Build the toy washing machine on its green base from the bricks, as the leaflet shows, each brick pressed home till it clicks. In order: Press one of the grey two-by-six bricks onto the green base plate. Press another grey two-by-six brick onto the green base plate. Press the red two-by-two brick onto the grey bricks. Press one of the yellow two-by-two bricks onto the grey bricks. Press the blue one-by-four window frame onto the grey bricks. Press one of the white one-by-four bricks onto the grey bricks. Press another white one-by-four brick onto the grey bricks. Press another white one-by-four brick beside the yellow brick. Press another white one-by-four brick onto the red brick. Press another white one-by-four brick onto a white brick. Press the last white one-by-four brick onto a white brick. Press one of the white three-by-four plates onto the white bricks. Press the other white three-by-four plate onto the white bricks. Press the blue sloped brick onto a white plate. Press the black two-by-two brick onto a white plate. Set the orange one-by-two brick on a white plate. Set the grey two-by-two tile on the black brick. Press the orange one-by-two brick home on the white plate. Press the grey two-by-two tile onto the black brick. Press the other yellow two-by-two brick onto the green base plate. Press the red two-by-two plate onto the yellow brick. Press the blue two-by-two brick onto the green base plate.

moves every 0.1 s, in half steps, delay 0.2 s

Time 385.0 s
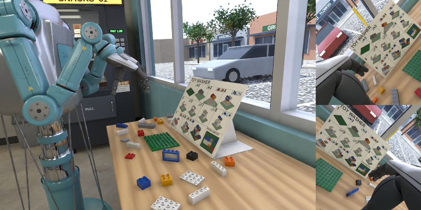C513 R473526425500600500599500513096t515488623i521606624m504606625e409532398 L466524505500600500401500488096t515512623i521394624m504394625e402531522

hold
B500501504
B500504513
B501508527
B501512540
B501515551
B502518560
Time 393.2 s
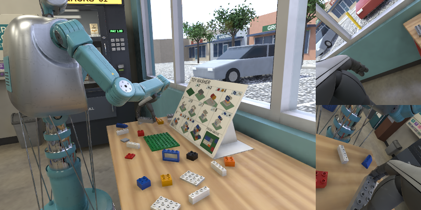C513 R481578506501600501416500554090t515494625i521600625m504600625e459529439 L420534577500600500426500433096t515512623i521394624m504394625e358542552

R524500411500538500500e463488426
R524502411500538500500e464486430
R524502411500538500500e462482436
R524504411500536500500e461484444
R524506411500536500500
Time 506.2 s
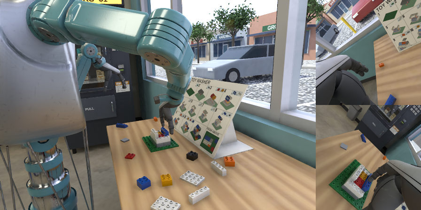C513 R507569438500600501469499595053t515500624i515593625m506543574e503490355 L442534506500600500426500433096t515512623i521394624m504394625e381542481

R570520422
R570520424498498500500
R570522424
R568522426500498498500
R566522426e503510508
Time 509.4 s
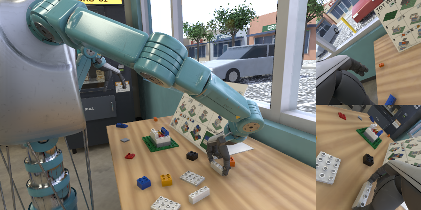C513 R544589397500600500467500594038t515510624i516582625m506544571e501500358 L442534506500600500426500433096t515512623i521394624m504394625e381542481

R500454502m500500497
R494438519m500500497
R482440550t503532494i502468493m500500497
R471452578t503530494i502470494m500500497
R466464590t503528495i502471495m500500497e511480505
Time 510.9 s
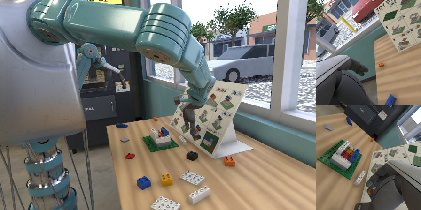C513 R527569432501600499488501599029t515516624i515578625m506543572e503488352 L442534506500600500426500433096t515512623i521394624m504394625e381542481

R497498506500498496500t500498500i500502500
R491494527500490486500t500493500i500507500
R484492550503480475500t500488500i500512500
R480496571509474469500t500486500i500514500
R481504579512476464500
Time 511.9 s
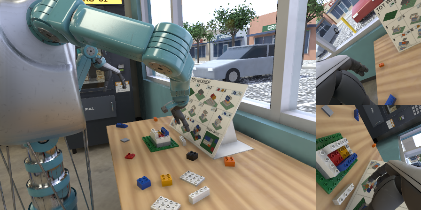C513 R522574455533594510474498597054t515499624i515594626m506543574e505495362 L442534506500600500426500433096t515512623i521394624m504394625e381542481

R498534500500512500500
R500518500
hold
hold
hold
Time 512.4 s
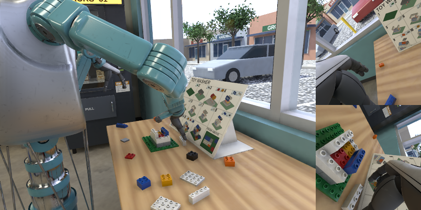C513 R521583456534594507487498599054t515499624i515594626m506543574e501505365 L442534506500600500426500433096t515512623i521394624m504394625e381542481

hold
hold
R502502498
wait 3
R500504502500502500500
R500510502
R500518502
R500524502
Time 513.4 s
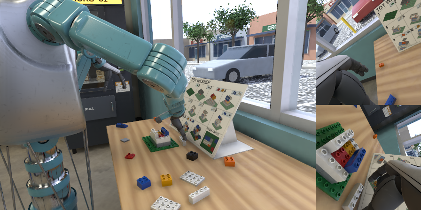C513 R522583456534594506487498599054t515499624i515594626m506543574e501506365 L442534506500600500426500433096t515512623i521394624m504394625e381542481

R500528500
R498526500
R500516498
R500504500
hold
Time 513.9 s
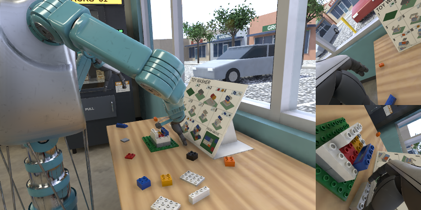C513 R521589456534594506487498599054t515499624i515594626m506543574e500509367 L442534506500600500426500433096t515512623i521394624m504394625e381542481

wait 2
Rt500502500i500498500
Rt500508500i500492500
Rt500512500i500489500
Rt500511500i500489500
Rt500502500i500498500
Rt501506500i501494500m500500498
Rt501512499i501488499m500500497
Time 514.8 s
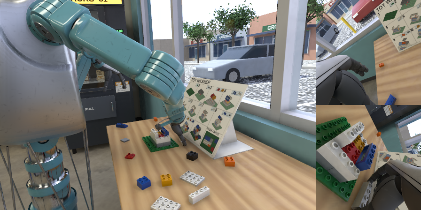C513 R521590456534594506487498599040t515508625i515584626m506543574e500509367 L442534506500600500426500433096t515512623i521394624m504394625e381542481

Rt501515499i501485499
R500496500t500517498i501484498m500500497
R500474498i501483498m500500497
R498446496m500500497
R491424491502502500500m500500497
R484414482504506502500
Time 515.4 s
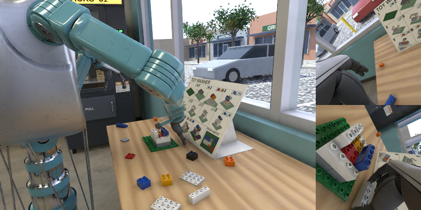C513 R521586456534594506487498599038t515510624i515583625m506544570e501506365 L442534506500600500426500433096t515512623i521394624m504394625e381542481

R472418463504510500500t501517499m500500497
R458434446500514498500
R446460436494518497500m500500497
R441486428489520495500
R439506426488516497500
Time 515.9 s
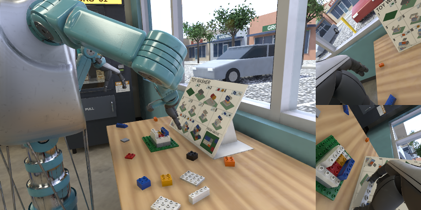C513 R514566447536593505496497600038t515510624i515583625m506544566e499498351 L442534506500600500426500433096t515512623i521394624m504394625e381542481

R437522429490510501500m500501498
R438542435498504502500e482486468
R443556444504500504500
R455566459506500503500
R468570469506498503500
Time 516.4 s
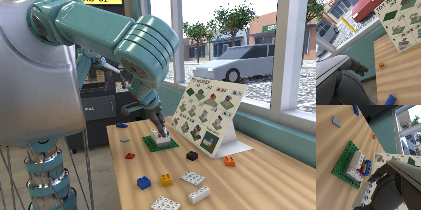C513 R498571428537593496506502600039t515510624i515583625m506545563e493494341 L442534506500600500426500433096t515512623i521394624m504394625e381542481

R478564482
R487552489502498502500
R496538496
R500526498
R500514500
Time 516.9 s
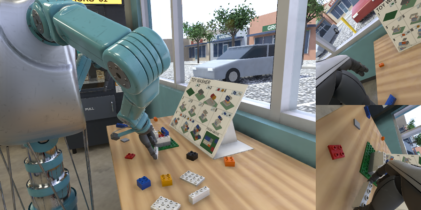C513 R491587422535594500505498600039t515510624i515583625m506545563e489501340 L442534506500600500426500433096t515512623i521394624m504394625e381542481

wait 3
Rt501509500i501492500
Rt499500500i500499500
Rt500499500i500501500
Rt500499500i500502500
Rt500498500i500502500
Rt500497500i500503500
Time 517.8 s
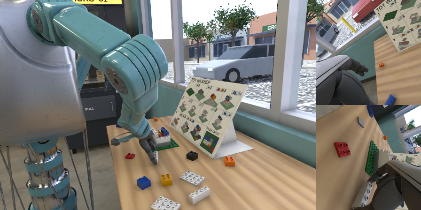C513 R491590422535594500505498600042t515508624i515585625m506545563e489502340 L442534506500600500426500433096t515512623i521394624m504394625e381542481

Rt500492500i500508500m500499504
Rt500494500m500498507
Rm500498508
Rm500500506
Rm500501505
hold
R500498500
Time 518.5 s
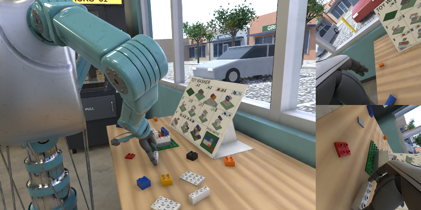C513 R491590422535594500505498600052t515501625i515593625m506543571e489502340 L442534506500600500426500433096t515512623i521394624m504394625e381542481

Rm500500501
R500486500
R500462500
R491450505498502496500
R473456513491502491500
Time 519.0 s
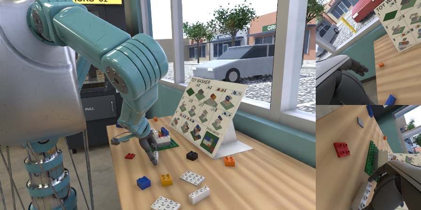C513 R491588422535594500505498600052t515501625i515593625m506543574e489500339 L442534506500600500426500433096t515512623i521394624m504394625e381542481

R453462526480508486500
R436458538470514483500
R441448543460524488500
R461438545460534501500
R496434537468542516500
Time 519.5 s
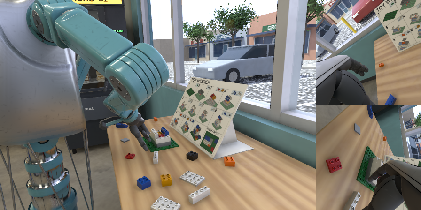C513 R481575427543588482514514598052t515501625i515593625m506543574e488515351 L442534506500600500426500433096t515512623i521394624m504394625e381542481

R537432522483548530500
R565444503504544538500
R579468483524530537500
R569498470538508532500
R548524464543486521500
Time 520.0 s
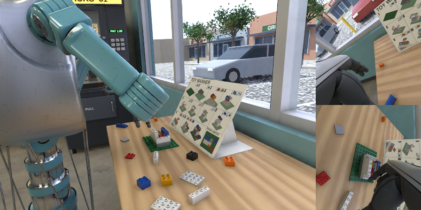C513 R484560432515589457539535585052t515501625i515593625m506543574e491520364 L442534506500600500426500433096t515512623i521394624m504394625e381542481

R524546463542470513500
R504566465537460508500
R493572473530462503500
R488570479522470499500
R488560487514480498500
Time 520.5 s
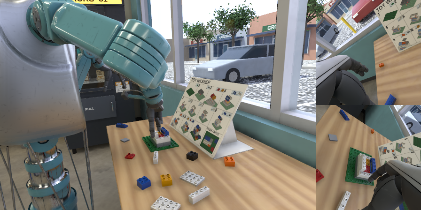C513 R493570424499600491518509598052t515501625i515593625m506543574e489494336 L442534506500600500426500433096t515512623i521394624m504394625e381542481

R493548493506490499500
R498530496502496500500
hold
R500502500
hold
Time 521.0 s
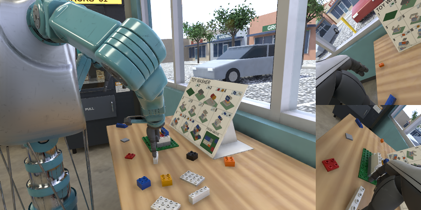C513 R492582422500600500505500600052t515501625i515593625m506543574e488497336 L442534506500600500426500433096t515512623i521394624m504394625e381542481

hold
R500514500
R500528500500498500500
R500532500
R500528498
R500518498
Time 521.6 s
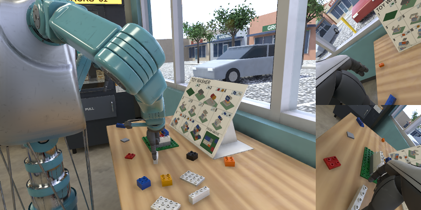C513 R492585422500600500505500600052t515501625i515593625m506543574e487499337 L442534506500600500426500433096t515512623i521394624m504394625e381542481

hold
hold
hold
Rt500505500i500495500
Rt500510500i500489500
Rt500511500i500488500
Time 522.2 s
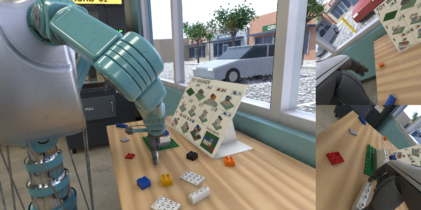C513 R492589422500600500504500600052t515501625i515592625m506543574e487502338 L442534506500600500426500433096t515512623i521394624m504394625e381542481

Rt500510500i500490500
Rt501504500i501495500
Rt501516499i501484499m500500497
Rt502528496i503472495
Rt502531495i503470494m500500497
R500486500t502533494i503468493m500500497
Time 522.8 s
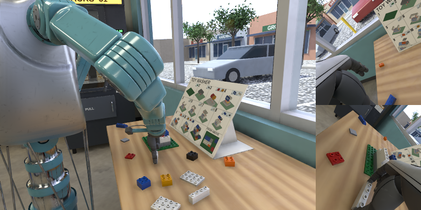C513 R492589422500600500504500600038t515510625i515582626m506543572e487502338 L442534506500600500426500433096t515512623i521394624m504394625e381542481

R500462502500502502500t502533493m500500497
R500450504500512502500m500500497
R501454506498524500500m500500497
R503456512498538500500
R508452521500550500500t502532494m500500497
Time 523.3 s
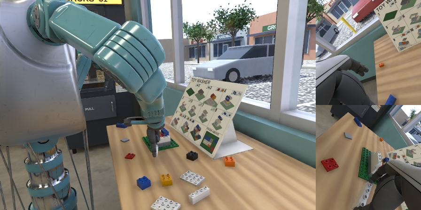C513 R492581423499600500513500599037t515510624i515582625m506543568e487498335 L442534506500600500426500433096t515512623i521394624m504394625e381542481

R512448533500560500500t502530495i503470494m500500497
R515448545500568498500t502528495i503472494e472574523
R520458554500570498500t502527496i502474495m500501498e468604554
R523474564500570498500t502525496i502475496e462622587
R522490566500568500500i502476496e462616607
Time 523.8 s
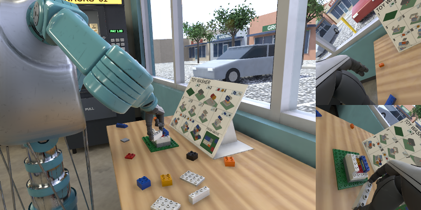C513 R495568432500600500563500577038t515510624i515582625m506544564e480513340 L442534506500600500426500433096t515512623i521394624m504394625e381542481

R519502562500560500500t502524496m500501499
R514514549500550498500t502525496
R508522535500540498500t502526496i503474495
R504532520500526500500t502527496i503473495
R501542510
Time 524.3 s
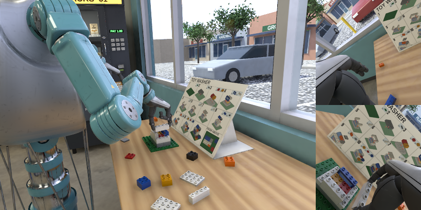C513 R500568445500600500592500538039t515510624i515582625m506545563e472533361 L442534506500600500426500433096t515512623i521394624m504394625e381542481

R498538502t502528496
R500518500
Rt502529495i502472494
R500500500
Rt502530495i502471494
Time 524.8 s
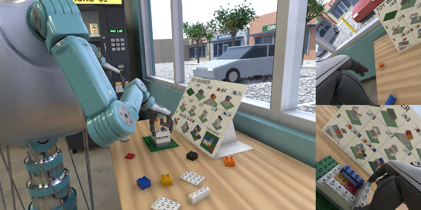C513 R500576447499600500595500531039t515510624i516582625m506545563e468536366 L442534506500600500426500433096t515512623i521394624m504394625e381542481

R500502502498502498500
R501502506
R499504508500502498500
R498506504
R500508500t502529495i502472494
R502508500
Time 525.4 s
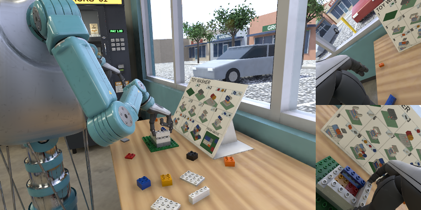C513 R500577448501600500595499530039t515510624i516582625m506545563e468537368 L442534506500600500426500433096t515512623i521394624m504394625e381542481

hold
R500502500
Rt503528495i503473495
hold
hold
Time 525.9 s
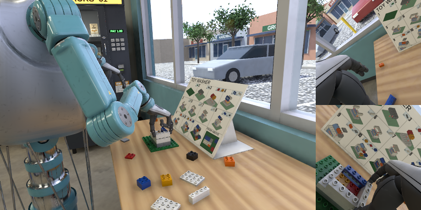C513 R500577448501600500595499530039t515510624i515582625m506545563e467537368 L442534506500600500426500433096t515512623i521394624m504394625e381542481

R500506500
R500512500
R500514498t502527496i502474495
R500518498
R500520500
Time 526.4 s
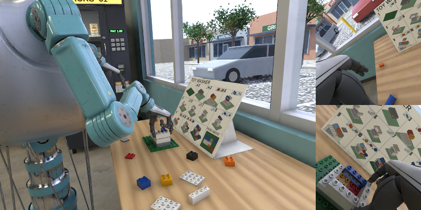C513 R500578448501600500595499530039t515510624i516582625m506545563e467537368 L442534506500600500426500433096t515512623i521394624m504394625e381542481

R500520498i502476496
R500520498t503526497
Rt502526497
hold
Rt502528496i502475496
Rt502521498i502481498
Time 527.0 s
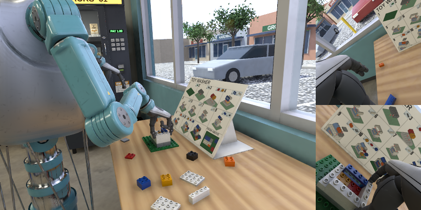C513 R500579448501600500595499530039t514509624i515581625m506545563e467537367 L442534506500600500426500433096t515512623i521394624m504394625e381542481

R500514498t501507500i501494500
R500512498t500499500i500501500
R500508498t500498500i500501500
R498500498t500498500i500502500
R498494500t500498500i500502500
R500494500t500495500i500506500m500499502
Rt500493500i500510500m500499505
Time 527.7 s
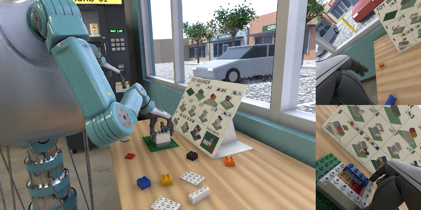C513 R500580448501600500595499530043t514506624i515584625m506545563e467538367 L442534506500600500426500433096t515512623i521394624m504394625e381542481

R500492500t500495500i500508500m500499506e510496501
R502468496m500500506
R505444487t501500500m500500506
R513448454500496500500m500500505
R521468417498492500500m500499504
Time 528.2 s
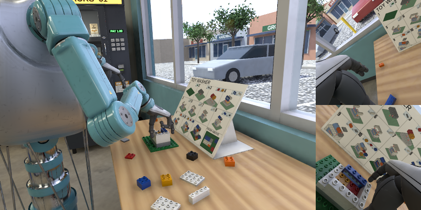C513 R500575447501600500595499530053t514500624i515593625m506544569e469536367 L442534506500600500426500433096t515512623i521394624m504394625e381542481

R526488396498490502500
R526500394500490502500m500500501
R526510396500490500500e509402388
R526514396500492500500e511390400
R528518394500492500500
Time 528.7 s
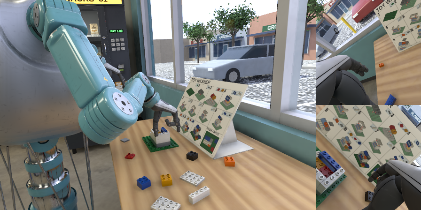C513 R506569424500600500593500537053t515500624i515593625m506543574e473518339 L442534506500600500426500433096t515512623i521394624m504394625e381542481

R526520396500490500500
R525522399500490500500e476418444
R525522399500490500500e457444455
R526522394498492500500e447462462
R526522394498490500500e446476470
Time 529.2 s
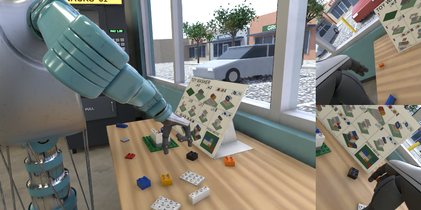C513 R514574397500600500589500545053t515500624i515593625m506544574e469493321 L442534506500600500426500433096t515512623i521394624m504394625e381542481

R525522401500492500500e451486477
R524522411500494500500e468488486
R518522431498494500500e485494494
R513522452
R505514477500498498500
